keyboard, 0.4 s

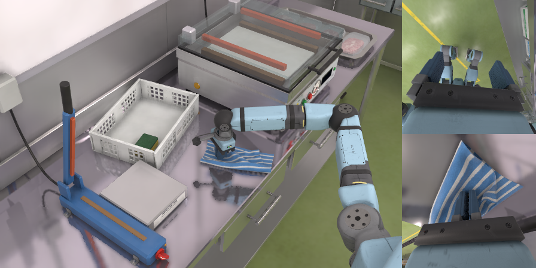R 85 1204 1249, -3 100 6, -46 -7 88, 6. L -30 1041 435, 0 100 0, -15 0 99, 94. Camera 2071, 1 66 75, 100 -1 0

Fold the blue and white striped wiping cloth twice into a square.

R> f4 z2
